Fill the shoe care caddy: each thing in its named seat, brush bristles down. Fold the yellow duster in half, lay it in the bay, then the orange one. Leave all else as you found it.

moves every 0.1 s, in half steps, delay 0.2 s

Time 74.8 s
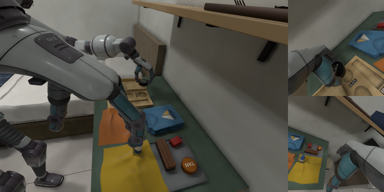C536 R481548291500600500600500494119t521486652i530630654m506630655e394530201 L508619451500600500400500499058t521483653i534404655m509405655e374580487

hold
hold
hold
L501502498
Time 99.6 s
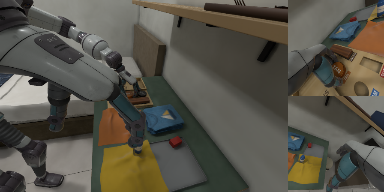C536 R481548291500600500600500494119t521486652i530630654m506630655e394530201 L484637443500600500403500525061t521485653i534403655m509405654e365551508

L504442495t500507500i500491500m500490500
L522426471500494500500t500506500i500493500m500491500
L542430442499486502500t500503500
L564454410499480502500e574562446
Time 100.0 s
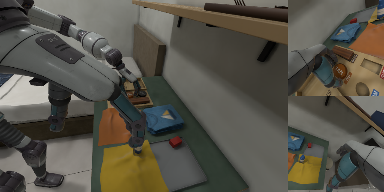C536 R481548291500600500600500494119t521486652i530630654m506630655e394530201 L485629442500600501403500525074t521490653i534395655m509397654e366548509

L579484394502476501500e593582420
L584502383502474501500e602590399
L587500383501472498500e602582389
L584502383501472498500e601570381
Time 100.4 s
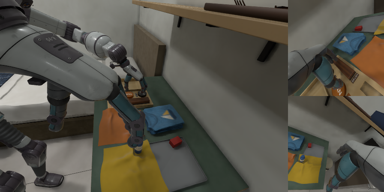C536 R481548291500600500600500494119t521486652i530630654m506630655e394530201 L498621424499600500401499510078t521491653i534394655m509393654e383563495

L583504382503472500500e599558374
L584500380502472497500e596542367
L584502380502474497500
L583504382501474498500
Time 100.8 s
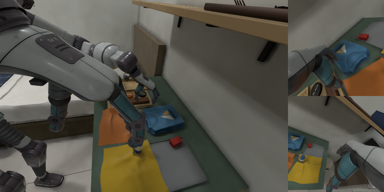C536 R481548291500600500600500494119t521486652i530630654m506630655e394530201 L516621400499600499401499490078t521491653i534394655m509393654e404575469

L584502383501472498500
L584502383502472497500
L583502382504474498500e577480347
L580504385504474498500e569466347
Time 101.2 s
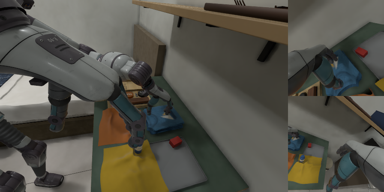C536 R481548291500600500600500494119t521486652i530630654m506630655e394530201 L533621376499600499404498471078t521491653i534394655m509393654e421577439

L574504396502476497500e558460351
L553516424501482496500e535470385
L531526456501490496500e516484429
L512524484
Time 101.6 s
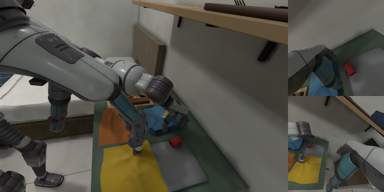C536 R481548291500600500600500494119t521486652i530630654m506630655e394530201 L549622354498600500411498455078t521491653i534394655m509393654e434570410

hold
hold
hold
L500502500500498500500
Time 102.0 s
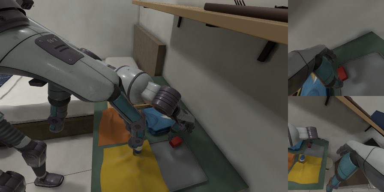C536 R481548291500600500600500494119t521486652i530630654m506630655e394530201 L552625351500600500412500452078t521491653i534394655m509393654e434569406

hold
hold
hold
hold
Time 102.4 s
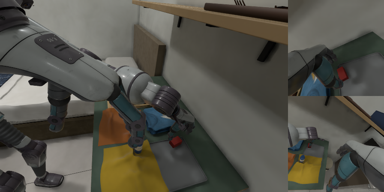C536 R481548291500600500600500494119t521486652i530630654m506630655e394530201 L552625351500600500413500451078t521491653i534394655m509393654e434569406

L502522501t501498500
L503542502500498500500t501495500i500502500m500502500
L503550502t500498500i500501500m500501500
L502540501500498500500t500498500m500501500
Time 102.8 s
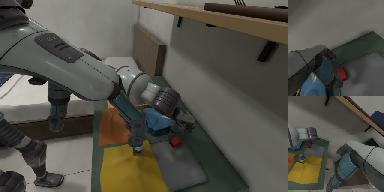C536 R481548291500600500600500494119t521486652i530630654m506630655e394530201 L552630351500600500413500451074t522489653i534394655m509394654e434570405

L500538500t500501500i500501500m500501500
L497534500
L500522500
hold
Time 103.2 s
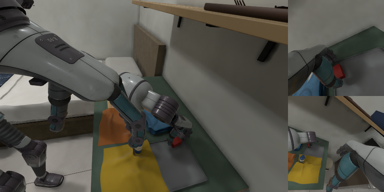C536 R481548291500600500600500494119t521486652i530630654m506630655e394530201 L553637351499600500413499450073t521489653i534395655m509395654e433572402

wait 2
Lt500498500i500501500m500502500
L500502500t500495500i500505500m500505500
Lt500491500i500508500m500508500
Lt500489500i500510500m500510500
